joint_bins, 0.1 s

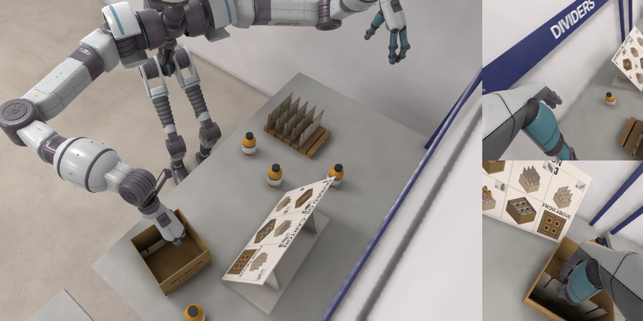R joints 122 58 -94 97 79 -62 30, 795 -308 106, -19 0 -98, 96 21 -18, 0, tips 22 46 153, 34 67 155, 10 67 154. L joints 90 70 -9 100 73 -106 13, 633 576 440, 0 0 -100, -100 0 0, 119, tips 21 13 152, 30 -130 154, 6 -130 154. Torso joints 374. Base. Camera 1317 -330 1213, -51 27 -82, 46 89 1

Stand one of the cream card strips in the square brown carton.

128 128 128 128 128 128 128 6 128 127 128 128 128 128 128 129 128 128 128 128 128 128 128 128 255 128 128 128 128 128 128 128 128 128 128 128 128 128
